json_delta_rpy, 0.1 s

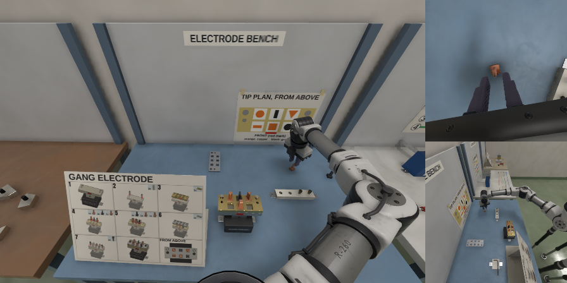R 885 -211 68, 13 -17 -98, -77 -63 0, 23. Base. Camera 253 23 630, 75 21 -63, 27 -96 0

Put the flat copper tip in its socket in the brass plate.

{"arm": {"position": {"x": 2.8, "y": -2.2, "z": -3.0}}}
